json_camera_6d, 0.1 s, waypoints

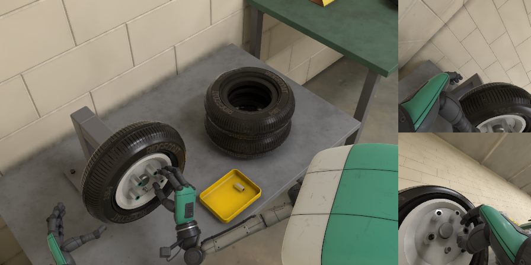R -107 127 1175, -67 -53 52, 41 -85 -34, 31, tips 14 25 124, 23 69 126, 6 73 126, -10 40 65, -21 39 58. L -294 211 1087, 48 -65 58, 87 33 -36, 96, tips 15 21 118, 21 -115 119, 4 -115 120, -13 -116 117, -28 -113 96. Base. Camera 1208, -4 -67 -74
{"right": {"position": [-0.107, 0.127, 1.175], "rotation": [-0.621, 0.014, -0.784, 0.411, -0.845, -0.341], "gripper": 0.031, "thumb": [0.014, 0.025, 0.124], "index": [0.023, 0.069, 0.126], "middle": [0.006, 0.073, 0.126], "ring": [-0.010, 0.040, 0.065], "little": [-0.021, 0.039, 0.058]}, "left": {"position": [-0.294, 0.211, 1.087], "rotation": [-0.042, -0.684, -0.729, 0.874, 0.328, -0.358], "gripper": 0.096, "thumb": [0.015, 0.021, 0.118], "index": [0.021, -0.115, 0.119], "middle": [0.004, -0.115, 0.120], "ring": [-0.013, -0.116, 0.117], "little": [-0.028, -0.113, 0.096]}, "base": [0.000, 0.000, 0.000]}

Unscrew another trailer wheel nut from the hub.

{"right": {"position": [-0.105, 0.127, 1.177], "rotation": [-0.455, -0.281, -0.845, 0.605, -0.794, -0.061], "gripper": 0.029, "thumb": [0.014, 0.025, 0.124], "index": [0.024, 0.070, 0.125], "middle": [0.006, 0.070, 0.125], "ring": [-0.010, 0.040, 0.065], "little": [-0.021, 0.039, 0.059]}, "left": {"position": [-0.294, 0.211, 1.087], "rotation": [-0.032, -0.686, -0.727, 0.873, 0.335, -0.355], "gripper": 0.096, "thumb": [0.015, 0.020, 0.118], "index": [0.021, -0.114, 0.119], "middle": [0.004, -0.115, 0.120], "ring": [-0.013, -0.115, 0.117], "little": [-0.028, -0.112, 0.097]}, "base": [0.000, 0.000, 0.000]}
